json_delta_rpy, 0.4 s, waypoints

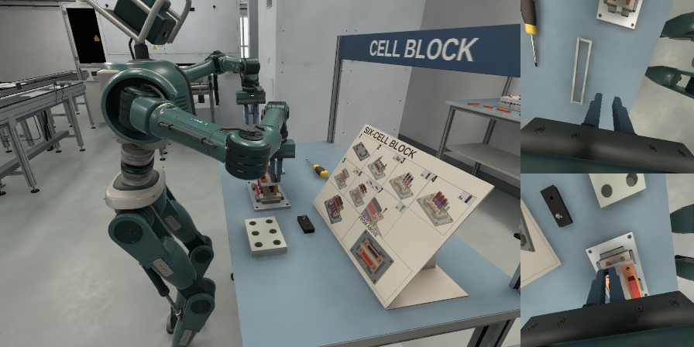R 403 -158 97, 0 0 -100, -99 14 0, 8. L 375 160 202, 0 0 -100, -100 0 0, 20. Base. Camera 208 -950 484, 16 89 -42, 98 -18 -1

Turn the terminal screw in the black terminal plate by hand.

{"right": {"position": {"x": -2.7, "y": 1.6, "z": 0.0}, "rotation": {"roll": 0.0, "pitch": 0.0, "yaw": -50.0}, "grip": 0.00}, "left": {"position": {"x": 0.1, "y": -0.2, "z": -0.2}}, "base": {"forward": -0.1, "left": 0.1, "turn_left": 0.0}}
